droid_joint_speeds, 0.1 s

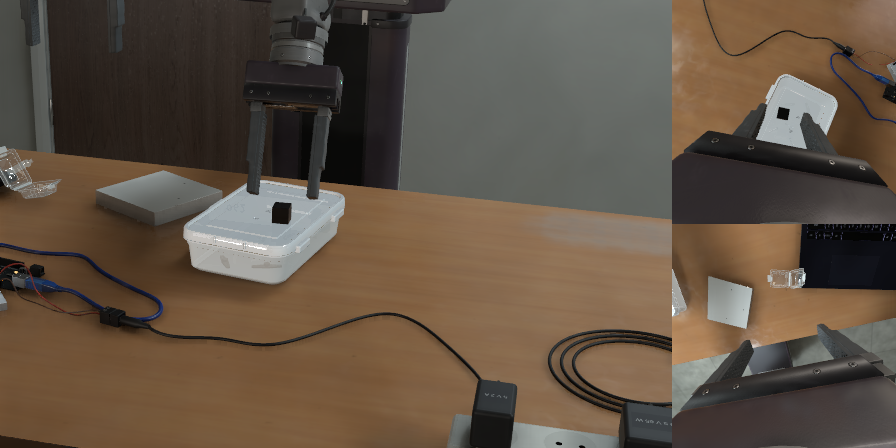R joints 9 39 90 0 50 -9, 479 -254 199, 0 0 -100, 0 -100 0, 110. L joints -11 76 47 -13 31 24, 688 100 94, 46 3 -89, 6 -100 0, 60. Torso joints 680. Camera 1874 394 521, -92 -18 -36, -20 98 4

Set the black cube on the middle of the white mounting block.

[0.00, 0.00, 0.00, 0.00, 0.00, 0.00, 0.00, 0.02, 0.31, -0.44, 0.06, 0.12, -0.08, 0.46, 0.000]
